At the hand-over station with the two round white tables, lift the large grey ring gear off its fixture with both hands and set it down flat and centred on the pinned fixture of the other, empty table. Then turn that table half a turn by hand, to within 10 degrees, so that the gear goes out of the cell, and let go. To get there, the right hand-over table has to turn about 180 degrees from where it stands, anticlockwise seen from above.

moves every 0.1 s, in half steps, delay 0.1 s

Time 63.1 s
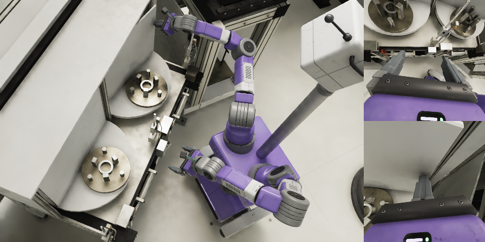C564 R499820542434558548532465588000e607810500 L532833367449574543553488584094e617760302

R457504521509490507500
R460504519507492507500
R464504516507494507500
R468504513505494505500
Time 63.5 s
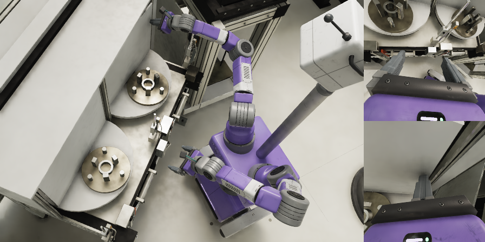C564 R495821544430554547530462588000e605812500 L532833367449574543553488584094e617760302

R470502513505494505500
R471502511
hold
hold
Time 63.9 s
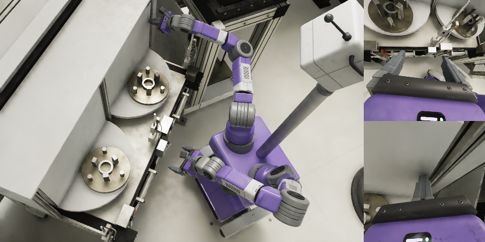C564 R494821544428552546528461588000e605813500 L532833367449574543553488584094e617760302

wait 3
L494504503
hold
L494502503
hold
hold
R498492498500498502508
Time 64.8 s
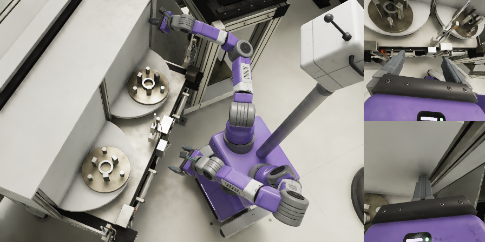C564 R494821544428552546528461588000e605813500 L531833367449574543553488584094e617760303

R522482484500500500522e528492497
R550480461493504497500e546490497
R566488445487506494540
R560510433478508489540
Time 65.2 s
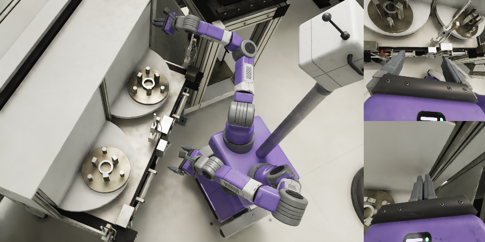C564 R505818535431557544530467589029e614810499 L531833368449574543553488584094e617759303

R553528425471508486540
R550530421469510485540
R548530423469510485540e521494494
R540526435474508488530e515498495
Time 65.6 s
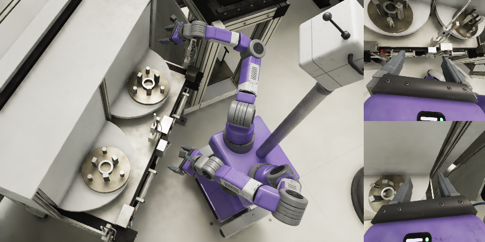C564 R515824518440572535534484593086e620807498 L531834368449574543553488584094e617760303

R531522452480506491500
R518512473489502494500
hold
R500500500498500498500
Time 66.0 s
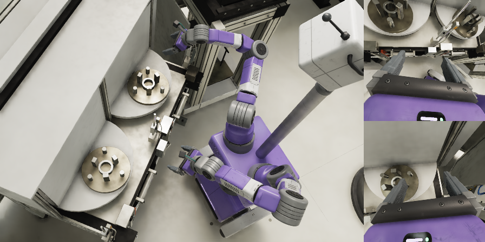C564 R518826513443576531535489593094e622807497 L531834368449574543553488584094e617760303

R500500500
hold
hold
hold
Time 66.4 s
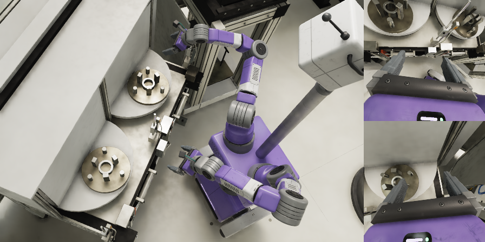C564 R518826513443577530535489593094e622806497 L531834368449574543553488584094e617760303

hold
hold
hold
hold
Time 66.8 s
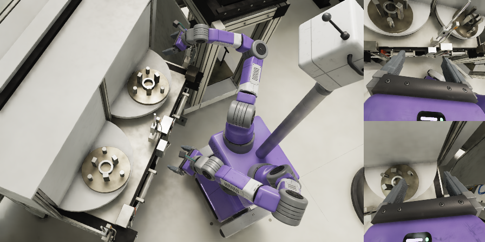C564 R518826513443577530535489593094e622806497 L531834368449574543553488584094e617760303

hold
hold
hold
hold
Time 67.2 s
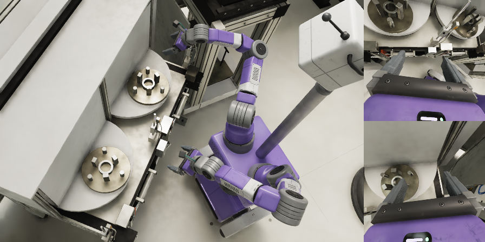C564 R518826513443577530535489593094e622806497 L531834368449574543553488584094e617760303

done
